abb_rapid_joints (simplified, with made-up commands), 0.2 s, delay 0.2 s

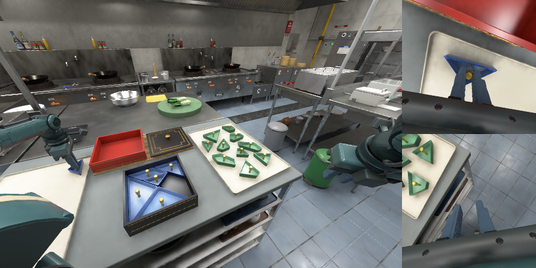R joints 108 55 -99 119 -100 79 -115, 477 -212 1018, 42 0 -91, 0 -100 0, 25. L joints 73 84 -88 50 98 -78 -72, 332 719 863, 1 1 -100, -61 -79 -1, 12. Torso joints 371. Base. Head 21 33. Camera 112 32 1318, 78 30 -55, 36 -93 0
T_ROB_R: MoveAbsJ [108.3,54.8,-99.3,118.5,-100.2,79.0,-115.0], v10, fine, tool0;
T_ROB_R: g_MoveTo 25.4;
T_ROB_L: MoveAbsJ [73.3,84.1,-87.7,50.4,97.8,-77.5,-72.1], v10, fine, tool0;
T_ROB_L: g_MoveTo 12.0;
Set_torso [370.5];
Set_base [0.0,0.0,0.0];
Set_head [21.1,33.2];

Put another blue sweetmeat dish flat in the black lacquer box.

T_ROB_L: MoveAbsJ [79.7,87.1,-82.2,56.4,90.8,-87.2,-68.4], v300, fine, tool0;
T_ROB_L: g_MoveTo 0.2;
Set_base [-0.2,0.2,0.0];
